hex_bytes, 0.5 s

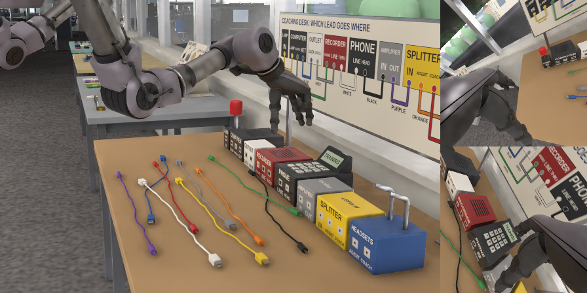R 169 288 1285, 14 98 -13, 72 -1 70, 96, tips 15 -12 123, 26 105 124, 5 106 125, -11 40 66, -27 38 60. L -339 161 1750, 0 100 0, -69 0 -72, 96, tips 15 12 123, 26 -105 124, 5 -106 125, -11 -40 66, -27 -38 60. Base. Camera 1291, 0 26 97, 100 0 0

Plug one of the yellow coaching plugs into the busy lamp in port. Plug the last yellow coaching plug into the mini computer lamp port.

82A7F57F982181F821000800800800800800800800800800800800800800800800800800800800800800000800800800800800800800800800800800800800800800800800800
